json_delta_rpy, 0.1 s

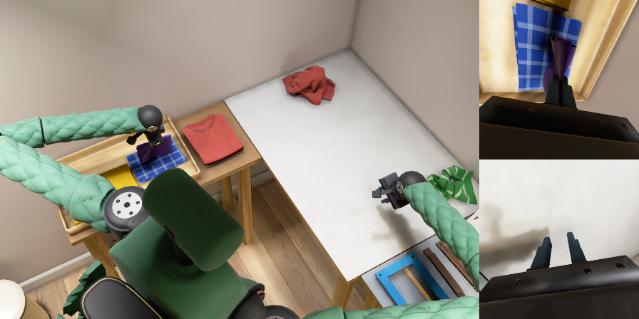R 780 -148 97, 15 40 -91, 32 85 42, 30. L 414 621 115, 9 27 -96, 34 90 29, 4. Base. Camera -187 -426 1620, 41 40 -82, 67 -74 -4

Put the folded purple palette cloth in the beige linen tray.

{"left": {"position": {"x": -1.2, "y": -5.1, "z": -4.8}, "rotation": {"roll": 1.5, "pitch": -0.6, "yaw": 0.0}, "grip": 0.02}}
